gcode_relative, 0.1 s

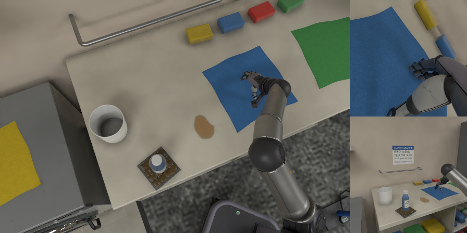R 336 -590 923, -3 -5 -100, 75 -66 1, 81, tips 13 -11 103, 18 89 104, 3 90 105, -11 90 102. Camera 460 -53 1877, 11 -30 -95, -93 -38 1

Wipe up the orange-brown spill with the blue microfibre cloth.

G91 G1 X0.0 Y-6.1 Z-3.1
